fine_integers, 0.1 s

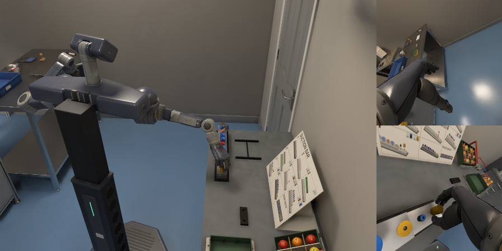R 276 -526 924, 0 1 -100, -59 -81 -1, 33, tips 15 23 124, 24 71 126, 6 71 125, -10 41 66, -21 40 59. L 426 451 1184, 0 -1 -100, -82 -57 0, 96, tips 15 12 123, 21 -106 124, 4 -106 125, -13 -107 122, -28 -104 102. Base. Camera -927 -802 2023, 77 30 -56, 35 -94 -2
27561,-52563,92419,-29781,9743,-31,3298,1504,2310,12403,2359,7087,12579,607,7130,12534,-979,4075,6575,-2129,3962,5867,42564,45108,118395,27796,-14541,33,9600,1510,1201,12309,2106,-10566,12423,400,-10620,12530,-1251,-10691,12154,-2811,-10438,10221,0,0,0

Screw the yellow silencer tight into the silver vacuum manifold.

27408,-52550,92374,-31095,3987,22,3264,1519,2305,12400,2356,7080,12580,605,7179,12525,-980,3980,6591,-2138,3859,5950,42563,45086,118398,27801,-14547,42,9600,1510,1201,12308,2106,-10566,12423,400,-10620,12530,-1251,-10691,12154,-2811,-10438,10221,-5,2,2
